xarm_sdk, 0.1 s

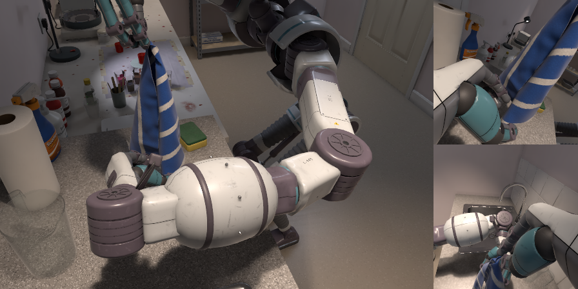R 605 476 563, -26 23 -94, 47 88 8, 0, tips 20 51 152, 31 65 155, 7 58 151. L 603 547 296, -66 -48 -58, -59 81 0, 42, tips 21 -27 153, 30 -89 155, 6 -89 154. Camera 649 1127 832, -22 -75 -63, -96 28 1
right.set_servo_cartesian([604.5, 476.4, 563.0, 175.0, -19.8, 153.5])
right.set_gripper_position(0)
right.move_thumb(19.8, 50.7, 152.3)
right.move_index(31.1, 65.3, 155.3)
right.move_middle(6.5, 58.4, 151.1)
left.set_servo_cartesian([602.7, 547.2, 296.2, -179.6, -54.6, -144.1])
left.set_gripper_position(300)
left.move_thumb(21.3, -26.9, 152.8)
left.move_index(29.9, -89.0, 154.6)
left.move_middle(5.9, -89.5, 154.4)

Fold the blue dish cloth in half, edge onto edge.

right.set_servo_cartesian([604.8, 476.6, 562.9, 175.0, -19.8, 153.5])
right.move_thumb(25.4, 80.9, 138.5)
right.move_index(28.4, 41.9, 144.2)
right.move_middle(6.8, 54.4, 149.0)
left.set_servo_cartesian([594.6, 545.2, 293.8, -179.1, -55.0, -144.5])
left.set_gripper_position(297)
left.move_thumb(21.4, -25.9, 152.8)
left.move_index(29.9, -88.6, 154.7)
left.move_middle(5.9, -89.6, 154.3)
